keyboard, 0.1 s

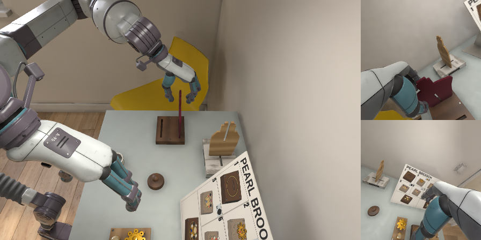R -146 412 209, 0 100 0, 96 0 -29, 119, tips 21 -13 152, 30 130 154, 6 130 155. L 12 557 629, 0 100 0, -100 0 -1, 43, tips 22 -26 153, 30 -89 154, 6 -90 154. Camera 710, 2 73 68, 100 -2 0

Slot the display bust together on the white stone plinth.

L> x9 thumb 0 -1 0 index 0 1 0 middle 0 2 0
